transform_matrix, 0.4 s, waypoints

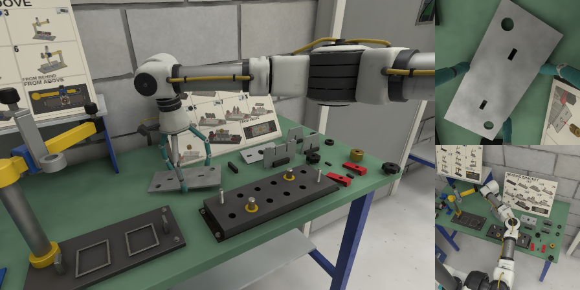R 709 67 839, -2 -10 -99, 87 -49 4, 111, tips 0 -69 199, 52 28 199, -51 29 199. Base. Camera 142 243 1225, 80 -39 -46, -47 -88 -6
matrix: 0.496 0.868 -0.017 0.709 0.863 -0.495 -0.103 0.067 -0.097 0.037 -0.995 0.839; gripper: 0.111; thumb: 0.000 -0.069 0.199; index: 0.052 0.028 0.199; middle: -0.051 0.029 0.199
base: 0.000 0.000 0.000

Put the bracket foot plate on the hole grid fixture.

matrix: 0.327 0.945 -0.017 0.707 0.938 -0.327 -0.116 0.049 -0.115 0.023 -0.993 0.840; gripper: 0.097; thumb: 0.000 -0.044 0.200; index: 0.041 0.011 0.198; middle: -0.041 0.011 0.198
